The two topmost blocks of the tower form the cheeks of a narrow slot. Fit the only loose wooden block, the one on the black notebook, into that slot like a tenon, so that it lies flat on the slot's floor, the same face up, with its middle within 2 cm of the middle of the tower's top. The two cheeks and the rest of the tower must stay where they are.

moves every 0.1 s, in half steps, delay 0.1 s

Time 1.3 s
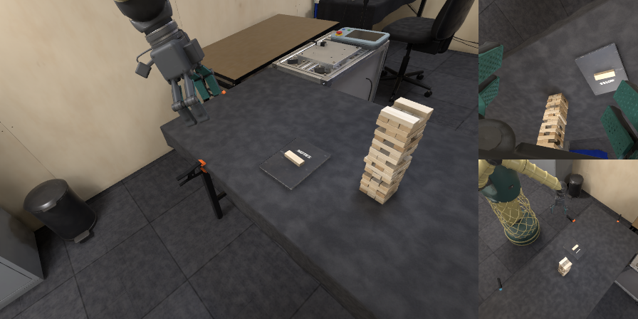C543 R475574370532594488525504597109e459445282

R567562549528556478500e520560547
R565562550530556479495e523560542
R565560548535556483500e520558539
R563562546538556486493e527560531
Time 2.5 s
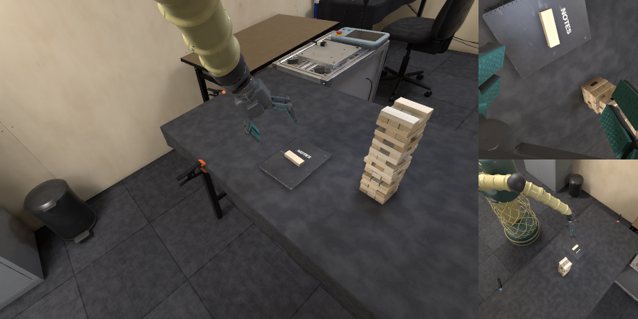C543 R513612398547588510588454489107e475485300

R544558534546548507500e518554510
R541560530547548509500e506550517
R536560527547548511500e503548516
R532560524545548511500e517554505
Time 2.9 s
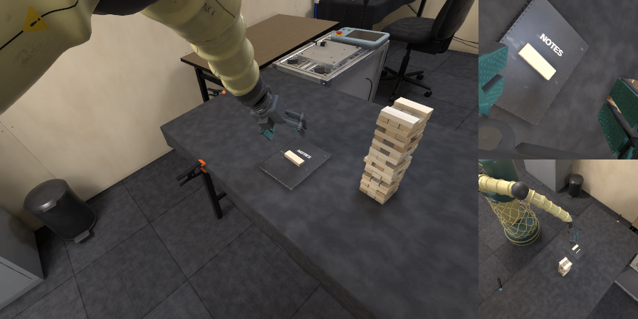C543 R522625405547586522578471445103e478497303

R526560519543544512500e515552505
R522558516539538512500e500544512
R515554513529528510500e500544510
R508550511518518507500e513552503
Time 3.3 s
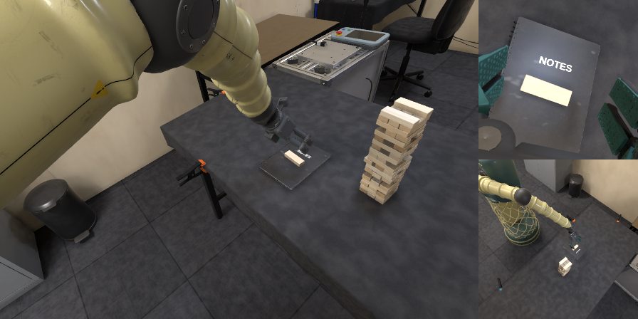C543 R527638408547583531560495420103e480508305

R509548506511510504500e516550499
R507542503e510540500
R502528502
R498516502
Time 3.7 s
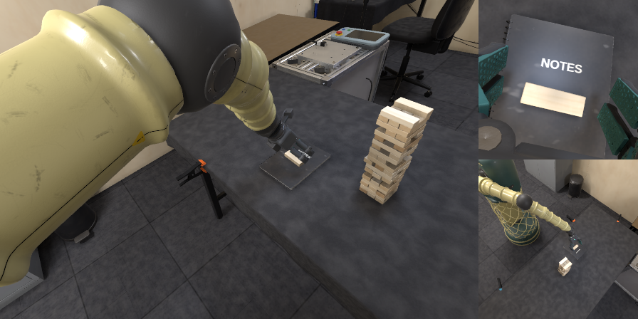C543 R529647409547582532556500417103e483517305

R498510500
R500504500
hold
hold
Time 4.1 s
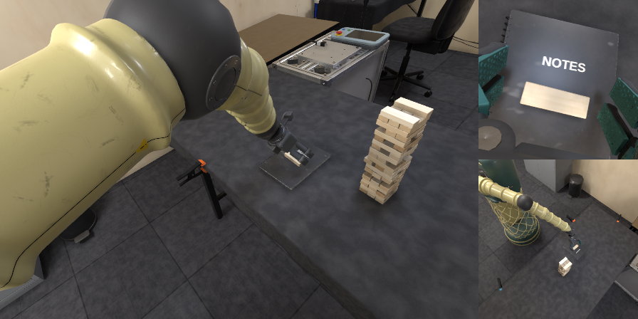C543 R528648409547582533557500418103e483518305

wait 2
R501502496
R502506491500500500486
R503506493
R503506495
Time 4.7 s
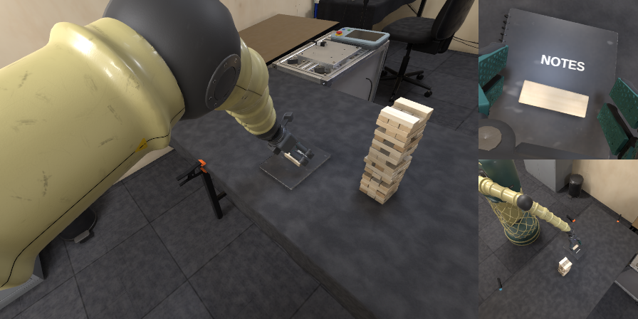C543 R529649408547582533557500418092e483518305

hold
hold
R498498500500500500481
hold
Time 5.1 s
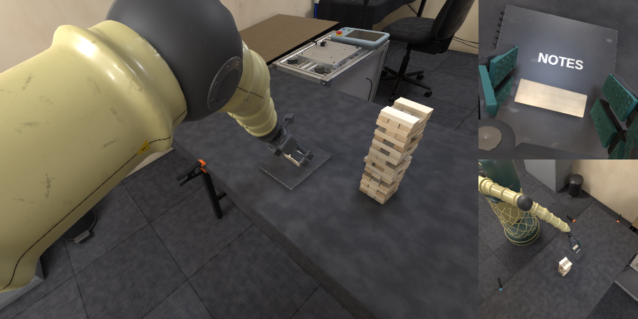C543 R529649408547582533557500418086e483518305

R500500500
hold
hold
R500494500
R500484500
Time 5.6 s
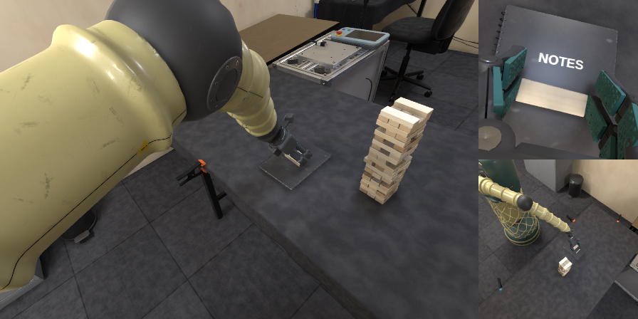C543 R529649408547582533557500418074e483518305

R500466500
R500452500
R500448498
R500452498
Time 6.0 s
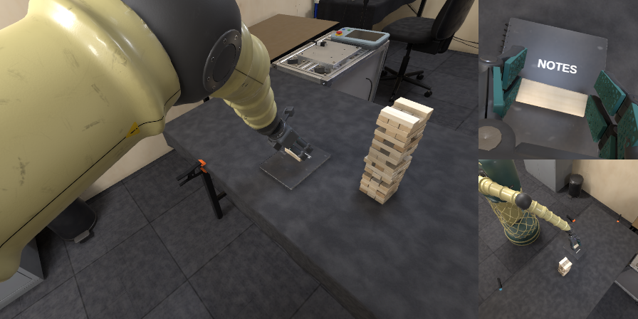C543 R529640408547582533557500418074e484511303

R502464498
R502474500
hold
R500496500
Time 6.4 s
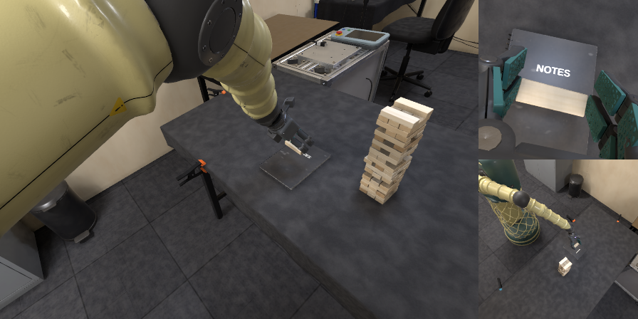C543 R529635408547582533557500418074e485506301

hold
hold
R502482498
R505460495
R511436492
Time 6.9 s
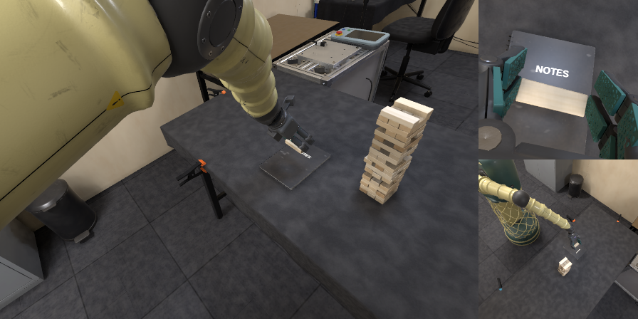C543 R530630407547582533557500418074e485503300

R516420489e507442474
R520404486
R519396484
R525394483
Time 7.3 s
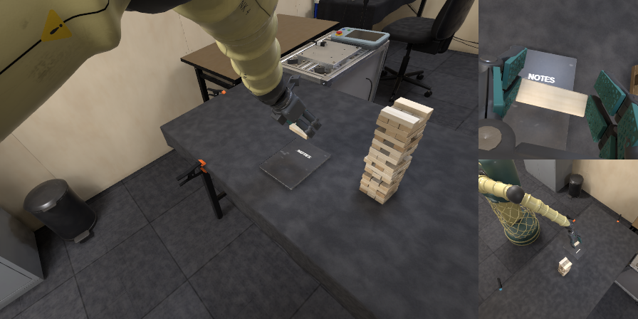C543 R534611404547582533557500418074e487489293

R533396481
R539398480
R542400475
R545404468e521450445
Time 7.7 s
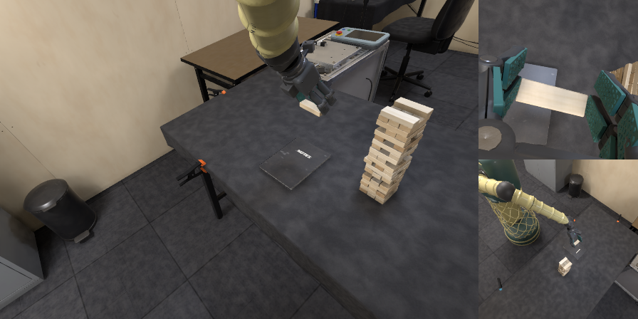C543 R542589400547582533557500418074e492477281

R550410463e521454443
R557418460
R565428458
R572436453
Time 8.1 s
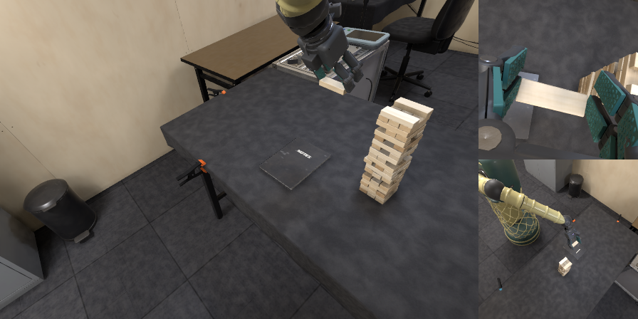C543 R554571391547582533557500418074e498469269

R575446446
R582464440
R586484440
R577510445
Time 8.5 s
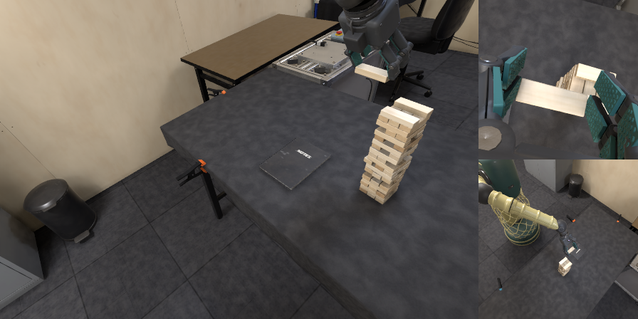C543 R571563378547582533557500418074e506469255

R562530455e525518472
R543538469500500498500
R527534480
R514526491
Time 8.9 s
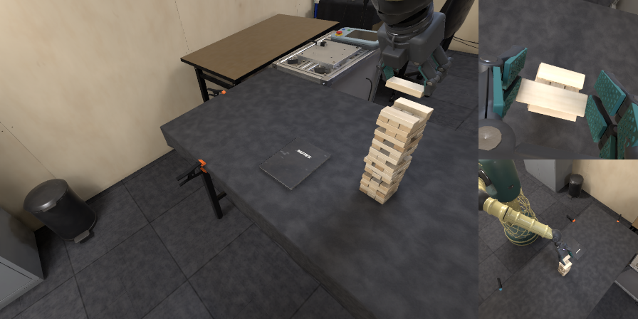C543 R581570371547582533557500418074e511473251

R507518494
hold
hold
R498498500
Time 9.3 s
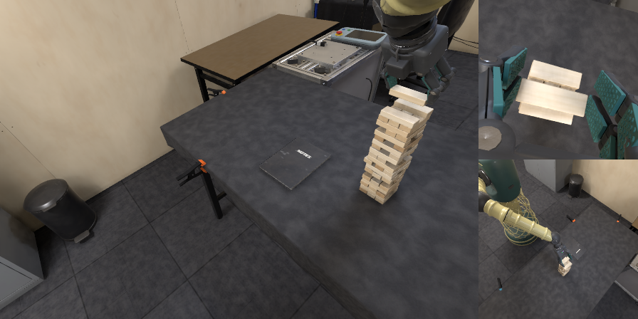C543 R582572370547582533557500418074e511474251

hold
R500502500
R507508503
R511514504
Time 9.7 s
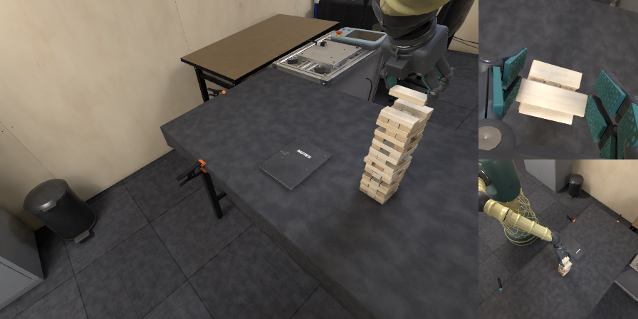C543 R583573370547582533557500418074e512475252

R511522504
R509522502
R504520501
R500514500
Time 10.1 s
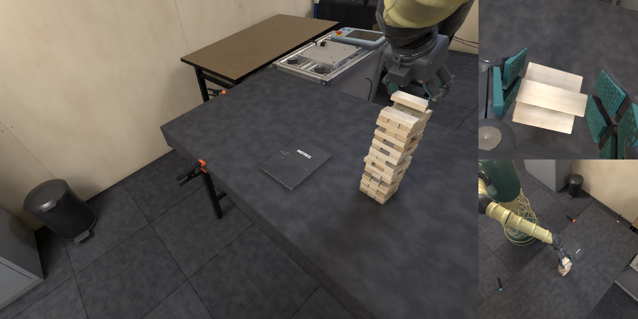C543 R585578371547582533557500418074e513479253

R498510500
R498506500
hold
hold
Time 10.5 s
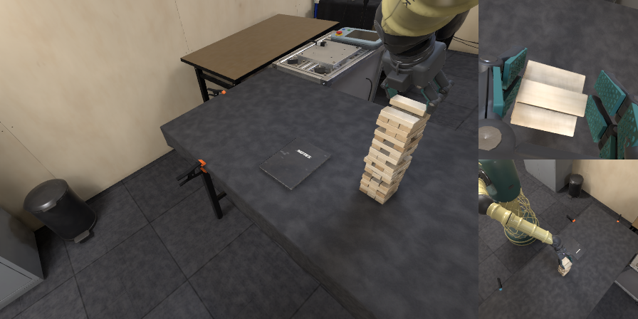C543 R585579371547582533557500418074e513479254

hold
hold
hold
R498498500
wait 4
R500502500
R500506502
R498508502
R498508500
